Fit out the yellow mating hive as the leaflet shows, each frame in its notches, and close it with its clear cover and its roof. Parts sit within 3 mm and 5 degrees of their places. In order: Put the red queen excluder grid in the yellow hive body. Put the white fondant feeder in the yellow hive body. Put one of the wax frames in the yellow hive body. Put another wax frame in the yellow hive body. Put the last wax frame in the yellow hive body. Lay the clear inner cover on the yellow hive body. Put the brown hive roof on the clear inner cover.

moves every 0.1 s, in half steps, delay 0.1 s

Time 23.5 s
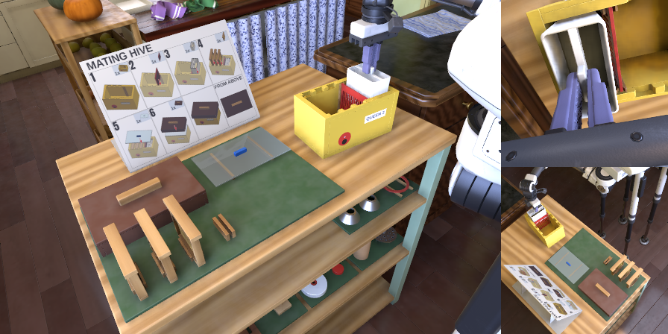C540 R568610465500600500410500456007e641571414

R500546500
R500538500
R500526500
R500516500
R500510500
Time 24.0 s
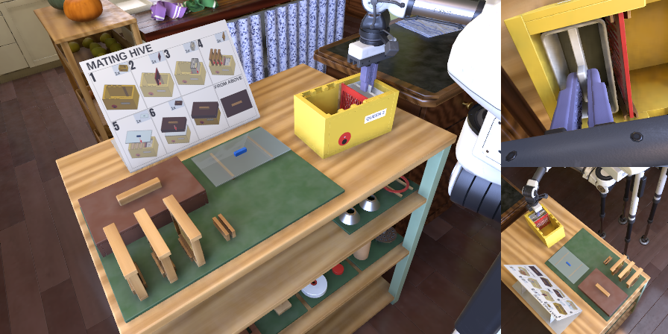C540 R568621465500600500410500456007e642576415

R500506500
hold
hold
R500498500
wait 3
R500500500500500500514
R500500500500500500508
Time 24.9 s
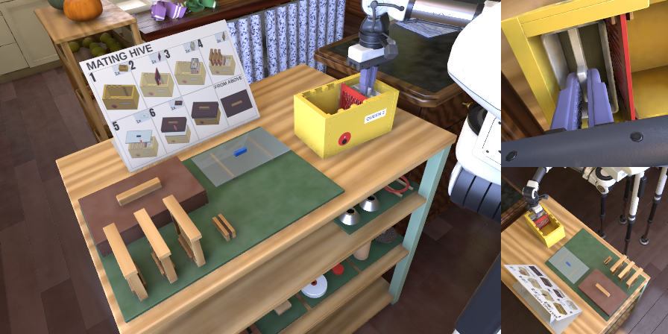C540 R568621465500600500410500456007e642576415

hold
hold
hold
hold
R500492500
R500474500
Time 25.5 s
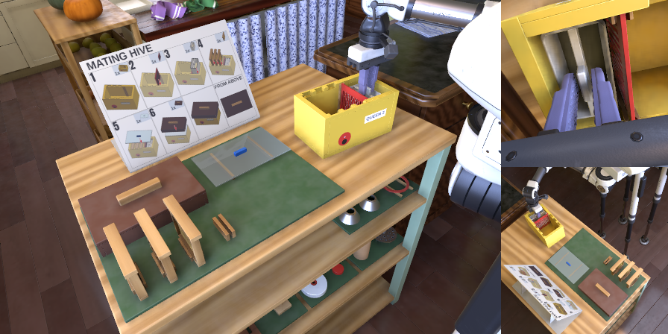C540 R568621465500600500410500456015e642576415

R492458491500500500521
R472452472
R449458454500498500500
R431472438
R422484430500498500500
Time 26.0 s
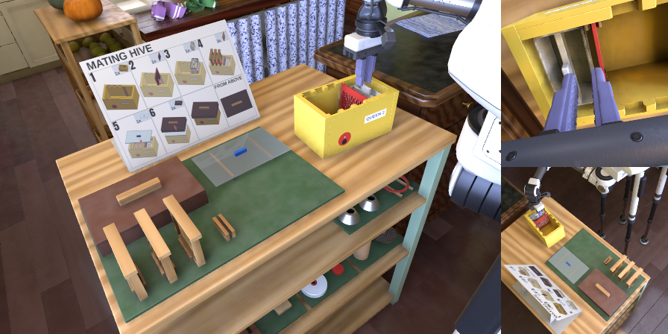C540 R561611458500600500411500455028e638570416

R419492426
R418496425500498500500e454474520
R418498425e450474520
R418500425498496501500e444478523
R418502425
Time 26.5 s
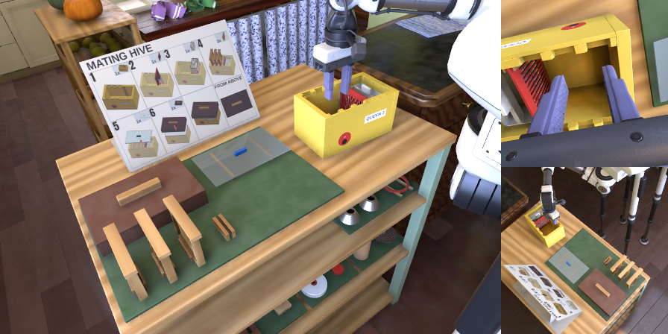C540 R539609438501600501411501454036e625563422

R418502425498496501500e428504535
R418502422e419512537
R418504422500496500500
R417504423500496500500e408496523
R417504423e399512525
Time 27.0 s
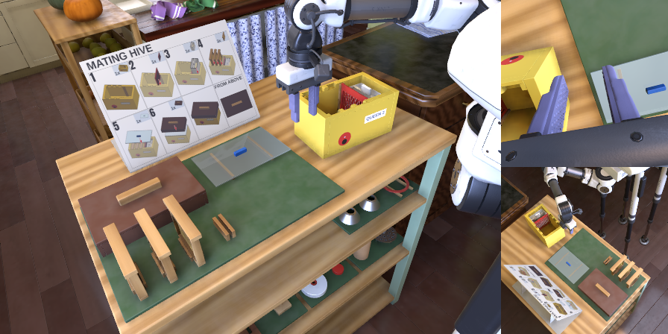C540 R517610418501600500413501451036e603563430

R418504425498496501500e399508518
R418504425
R417504423501496502500e395496498
R417504423e388518499
R418504425498496501500e389516490
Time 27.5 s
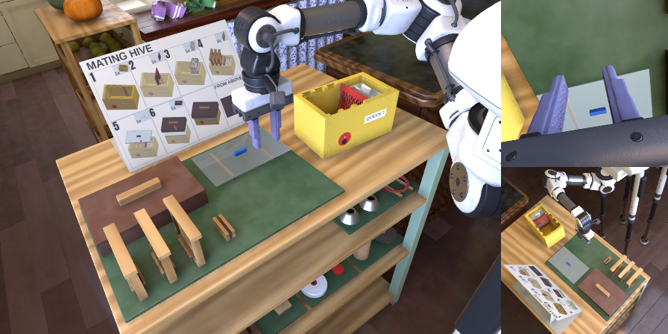C540 R494611397500600501415501448036e574564432

R418504425
R418504425
R419504426501498502500
R419504426501496502500
R421506425
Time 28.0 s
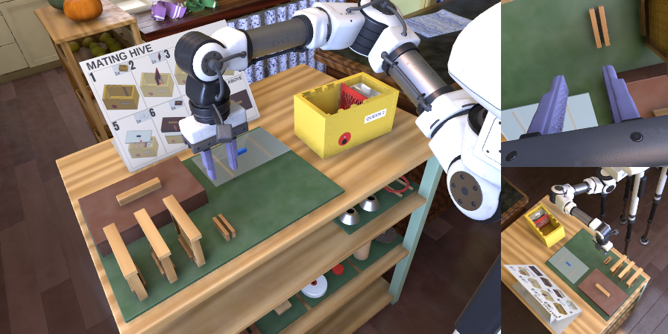C540 R472612378500600500416501446036e546563423

R426508429498498501500
R439514441
R460520463
R479522484
hold
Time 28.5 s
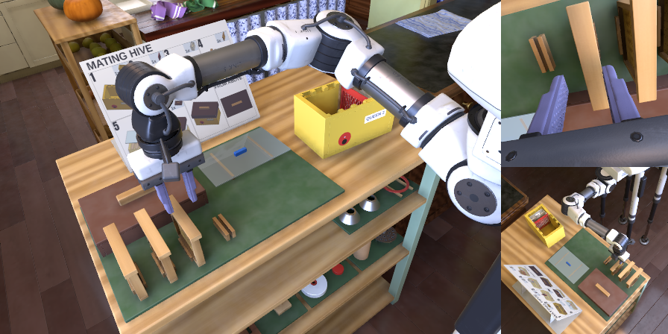C540 R457616363500600500416500445036e531566414

R499504498
R500500500
hold
R501506502
R500522500500498500500
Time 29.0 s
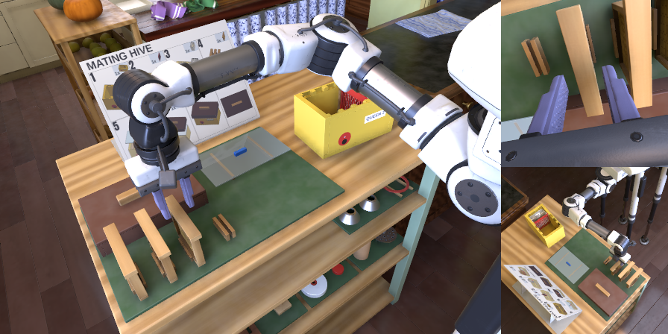C540 R456617363500600500416500445036e531566414

R500530500
R500520500
hold
hold
R500500500500500500463
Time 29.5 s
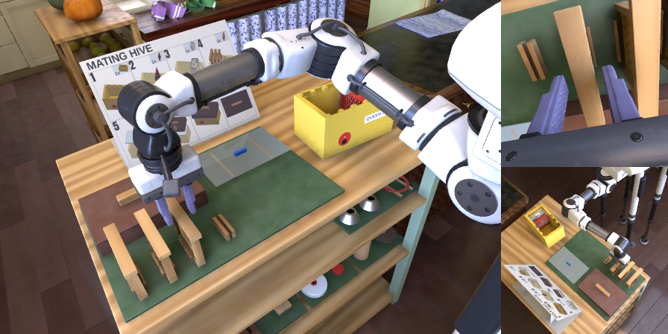C540 R456621363500600500417500444036e531568415

hold
hold
hold
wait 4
R500492500
R502470499
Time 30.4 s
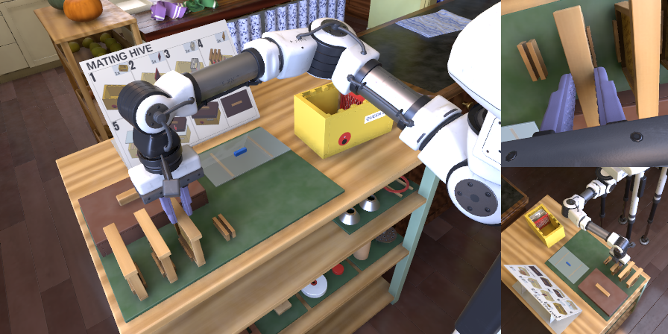C540 R456621363500600500417500445021e531568414

R502450499
R500440500
R500448500
R499472498
hold
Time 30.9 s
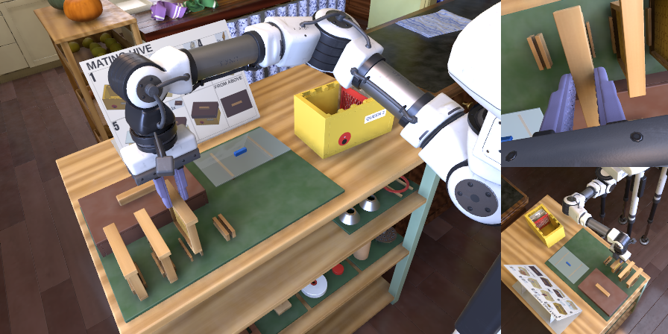C540 R457609363500600500417500444021e531563412

hold
R501500502
R505492506
R517476517
R532464533500502500500
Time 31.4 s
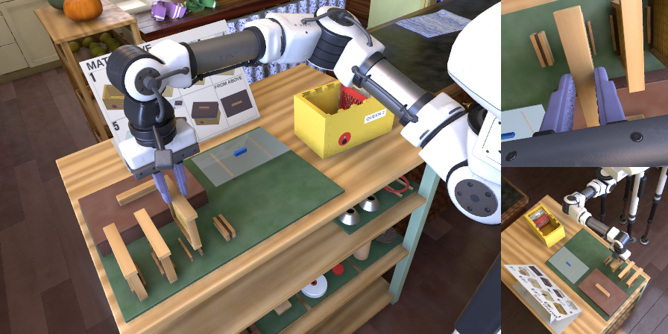C540 R458607364500600500417500444021e533562413

R550460555
R561464572
R568468576500502500500
R569472578500504497500
R569474578500504497500
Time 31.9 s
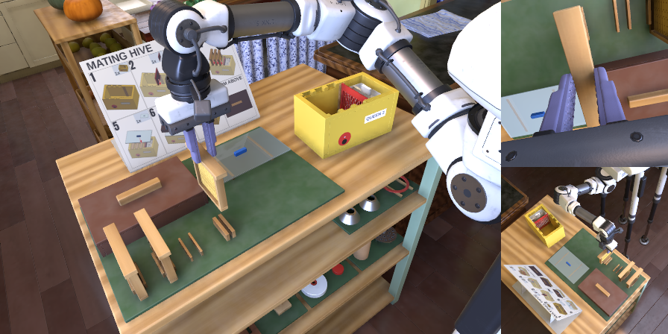C540 R474598382500600500416500446021e552559423

R569478578500504497500e585496529
R569480578500504500500
R569482578500504500500
R570484580502504499500
R570484580500504497500
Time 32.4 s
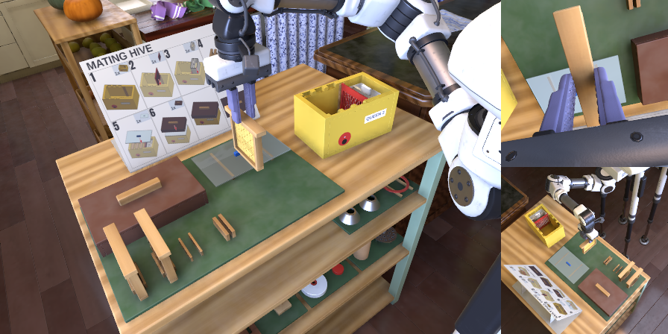C540 R493592403500600500414500449021e575560430

R572482578499504498500
R572482578500504500500
R572482578502504499500
R570484577502504499500e570506497
R569486578502504499500e574484483
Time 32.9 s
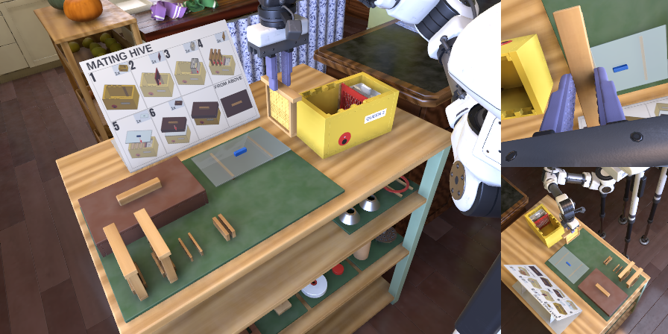C540 R512588424500600500412500453021e595563431

R569486578500504500500e572482480
R570488580e561500486
R570494580500502500500e552512491
R565502573502502499500e552494481
R552510558502502499500e543488480
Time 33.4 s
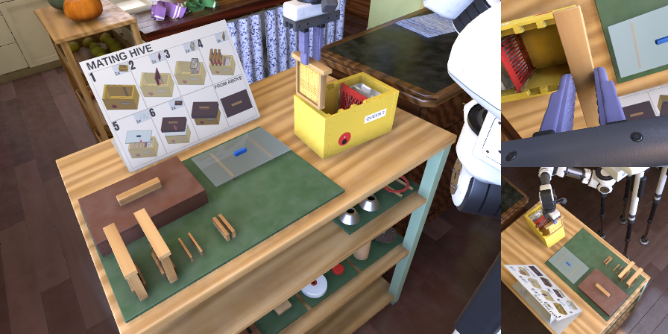C540 R530586444500600499411500455021e612562427

R531522534e528500490
R513526515
R504516505
hold
hold
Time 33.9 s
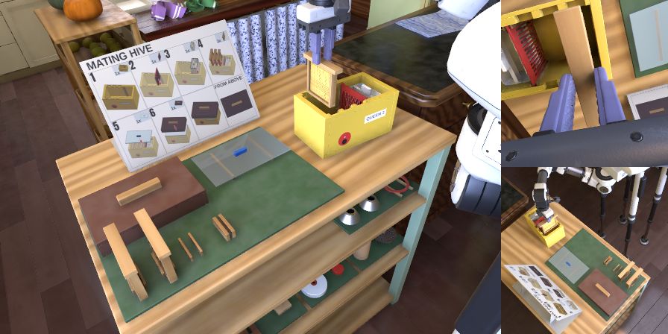C540 R535590449500600500411500455021e616563426

hold
R498506501
R498514501
R498522501
R500528500
R502540499
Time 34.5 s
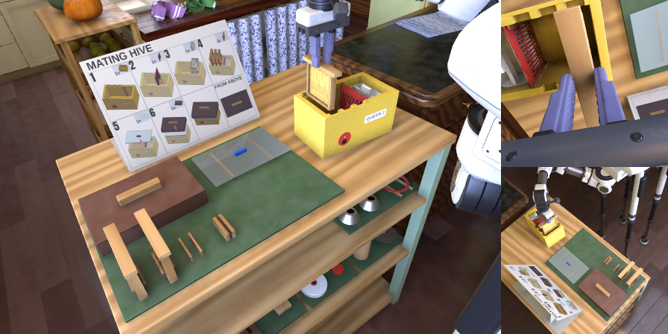C540 R534593449500600500411500455021e617565426

R500550500503500500500
R499556498
R500556500504500502500
R500550500
R501544502503500503500
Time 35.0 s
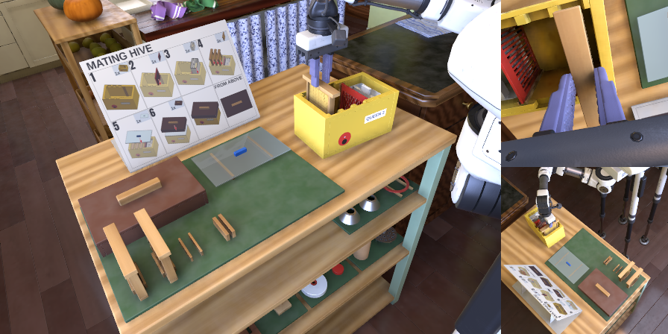C540 R534607449500600503411501455021e620572428

R500534500
R500526500
R500518500
R500512500
R502508499
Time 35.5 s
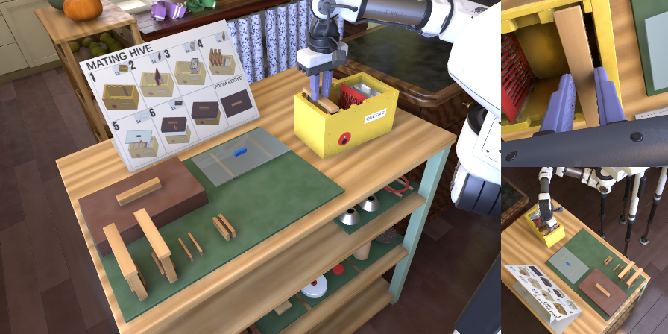C540 R534615449499600503411500455021e621576428

R503506497
R500504497499500498500
R499504498
R498504501496500498500
R500504503493500498500
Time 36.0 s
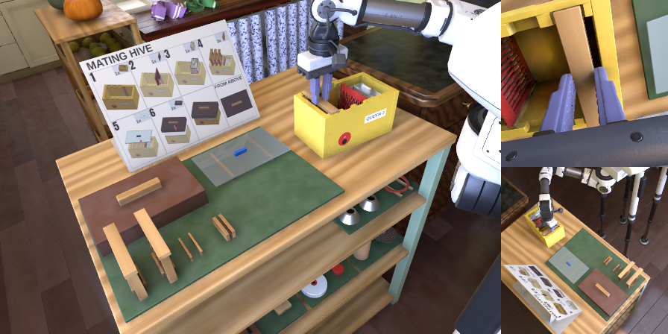C540 R535616449500600503411501455021e621576428

R500504503494500502500
R500502500495500507500
R500502500496500511500
R500504500496500511500
hold
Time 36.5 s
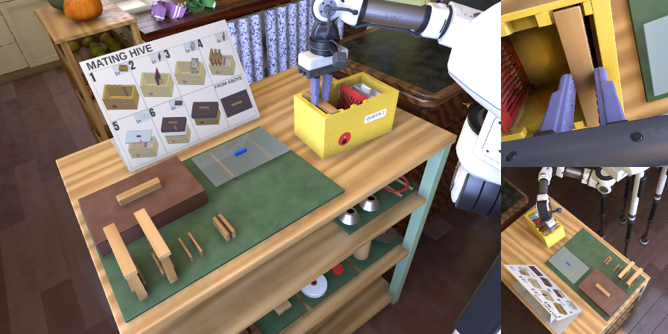C540 R534617449494600498411494455021e623580428

R500500500498500501500
hold
hold
R500500500500500500515
R500500500500500500507
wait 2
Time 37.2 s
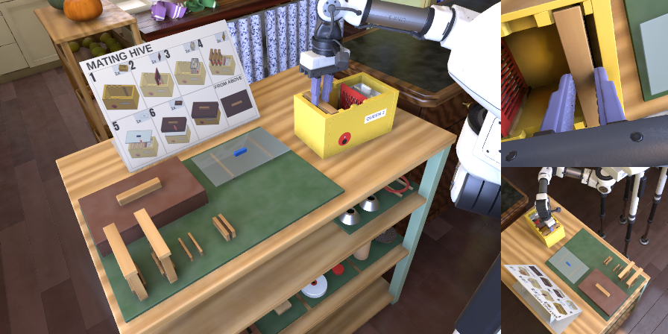C540 R534617449493600496411492455021e623580428

hold
hold
R494494492
R483480483
R465474464500500500508
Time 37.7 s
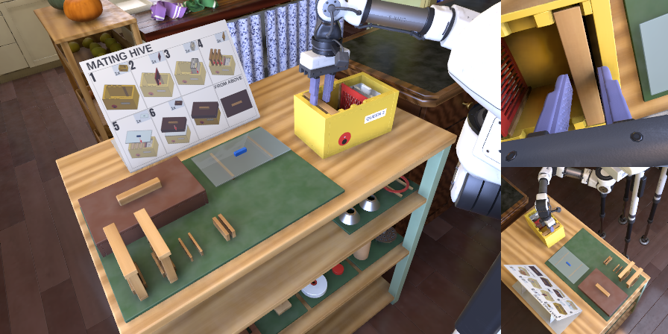C540 R534616448493600496411492455028e622579429

R443480440
R429490426502498499500
R425494421500496497500
R425498421e430472513
R425498421500498500500
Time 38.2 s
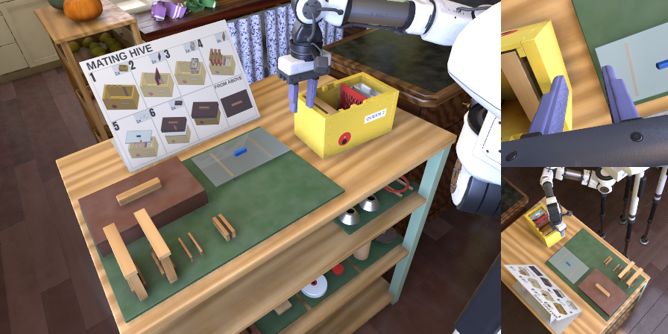C540 R517612431494600497411493454036e607572432

R427500423502496499500
R427500423
R428500422502496499500
R427500420502496499500
R425500421
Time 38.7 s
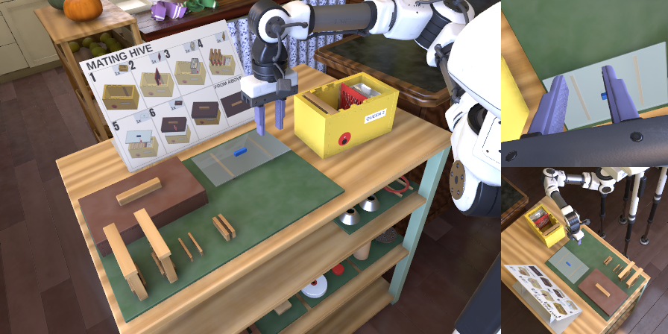C540 R498612410496600498413496451036e584566433

R425500421499496498500
R428500422500496497500e398502485
R428500422502496499500e395514482
R427500423502496499500e399510474
R425500421
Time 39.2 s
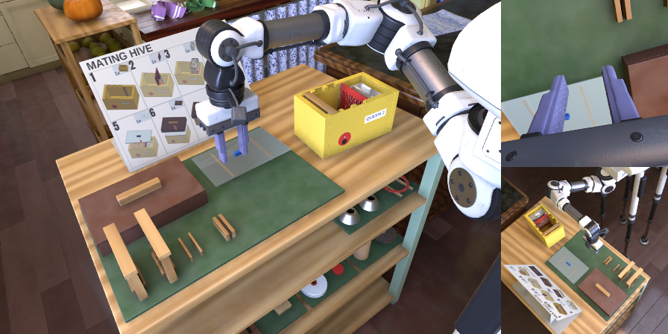C540 R478612389498600499414498448036e557566428

R425500421500496500500
R425502421500496500500
R427504423502498499500
R427504423503498500500
R429504426
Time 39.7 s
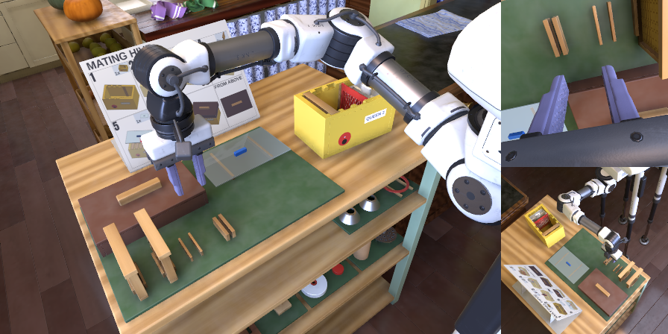C540 R458613369500600500416500446036e532566414

R433506431500498500500
R446512446500498500500
R466522468
R486520486
hold
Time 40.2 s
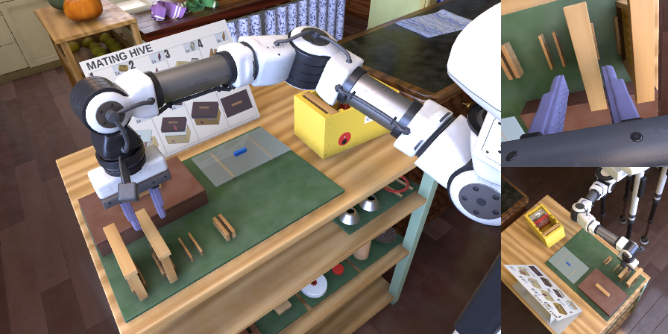C540 R444616355500600500416501445036e519568403

R499502498
hold
hold
R501516502
R500532500
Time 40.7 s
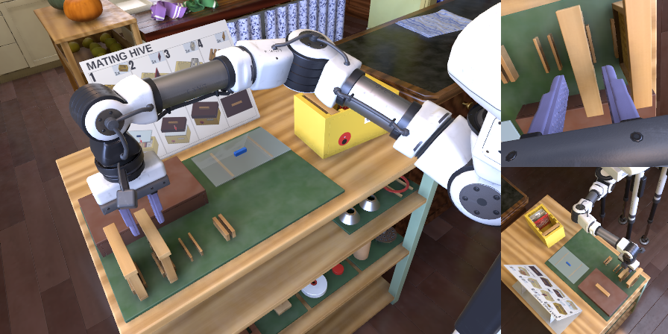C540 R444618354500600500416500445036e519569404

R498534501
R498524501
R500512500
hold
R500500500
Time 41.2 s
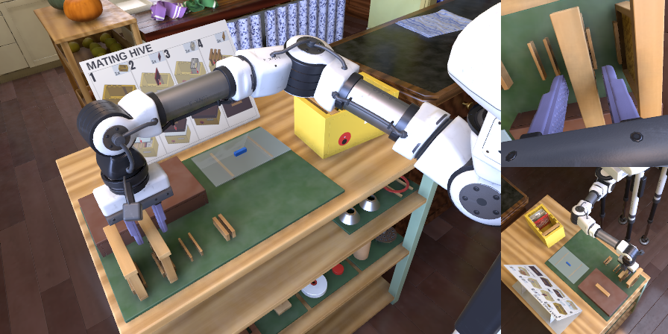C540 R444624354500600500416500445036e519571404

R500500500500500500464
hold
hold
hold
hold
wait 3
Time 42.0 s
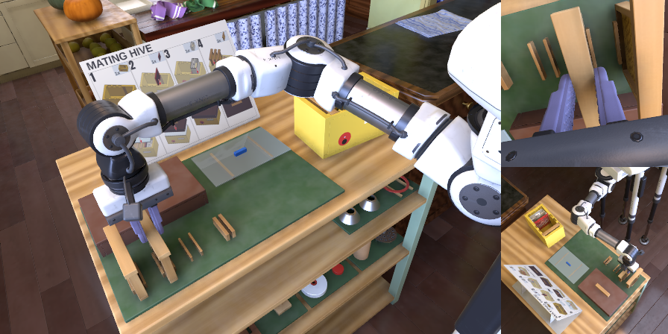C540 R444624354500600500416500445021e519571404

R500486500
R500464500
R500446500
R500440500
R500452500
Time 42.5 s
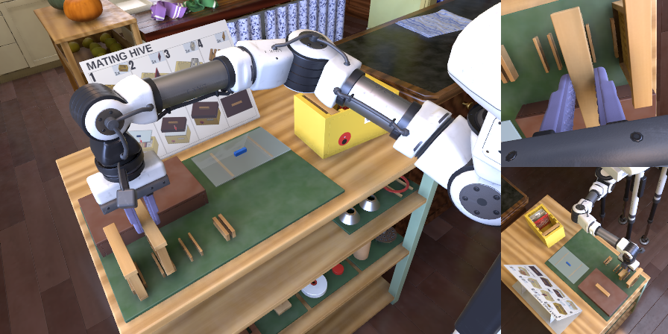C540 R444614355500600500416500445021e519567403

R500476500
hold
hold
hold
R513482513
R528464528
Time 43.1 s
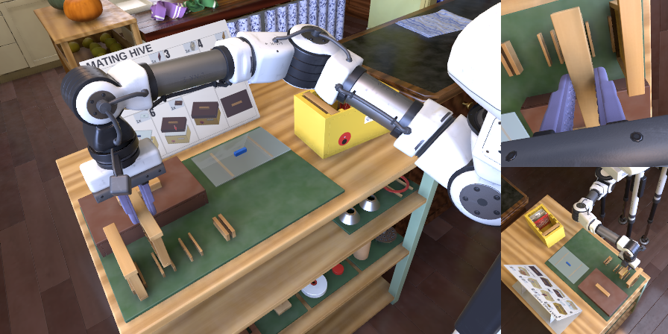C540 R444610355500600500416500445021e520565403

R550458549
R565464563500502500500
R572470573
R572476575499502498500
R575480576499504498500
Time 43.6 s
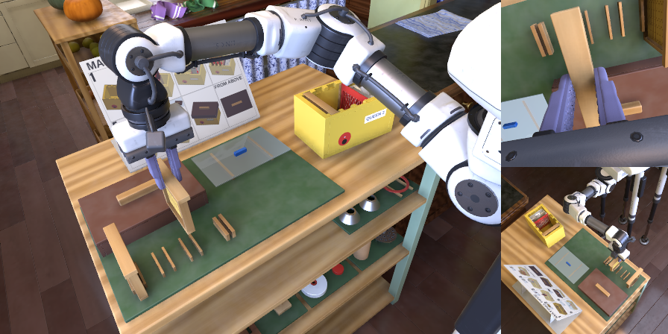C540 R459601370499600500416499446021e538561416

R575482576e586490546
R575482576500502497500
R575484576500504497500
R575484576
R575484576500504500500
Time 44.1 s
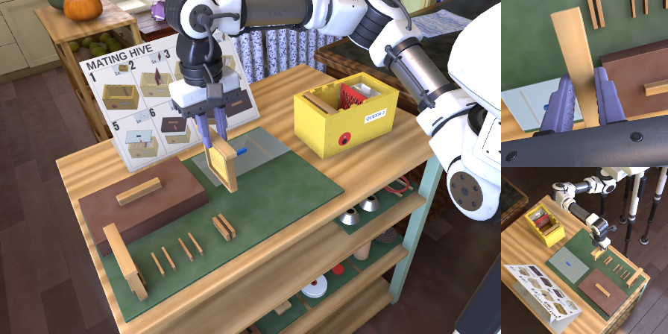C540 R479596390500600500414500449021e561560427

R575484576
R575486576502504499500
R575486576
R576486577499504498500
R578486576
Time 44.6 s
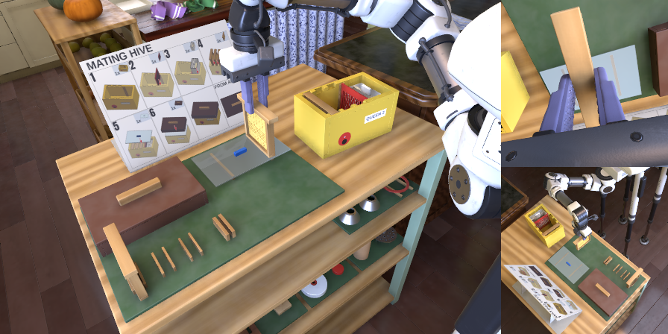C540 R499592410500600500413500451021e584563432

R576486575500504500500e581506498
R574484574e587482483
R574484574502502499500e579482480
R575486576502502499500e568500486
R575488576500504500500e567496481
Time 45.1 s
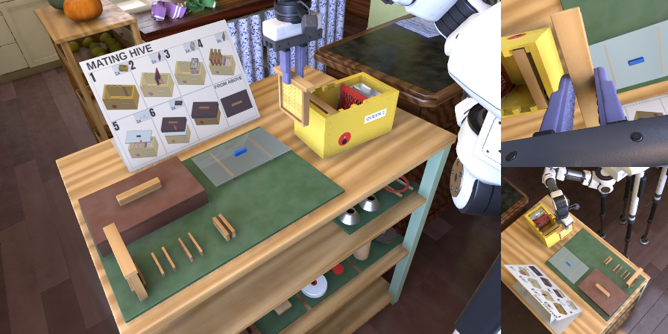C540 R520588430500600500412500453021e606563429

R578490576e565484472
R578494573502502499500
R570502570502502499500
R559510563e538506487
R540522542e530490480
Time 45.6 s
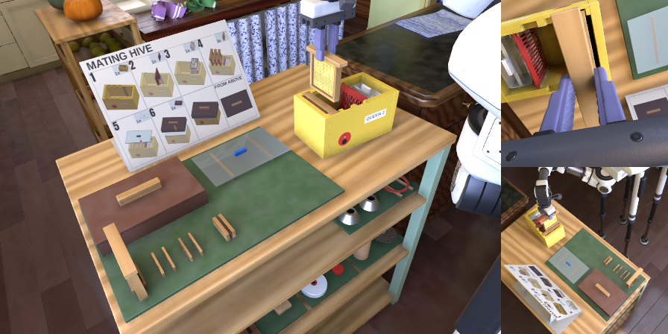C540 R539587449500600500410500455021e620563424

R518526519e520492486
R504520505
R501508502
hold
hold
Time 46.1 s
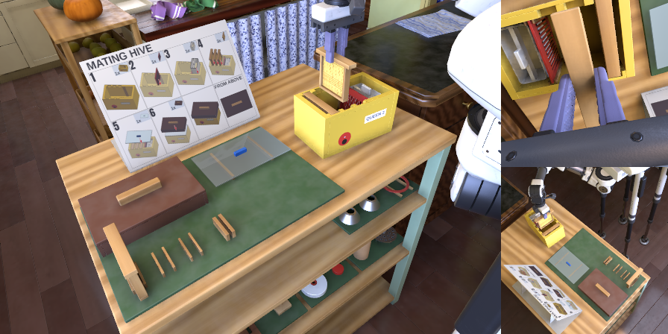C540 R543592454500600500410500456021e623563422

R499506498
R499516498
R500524500
R500530500
R500540500
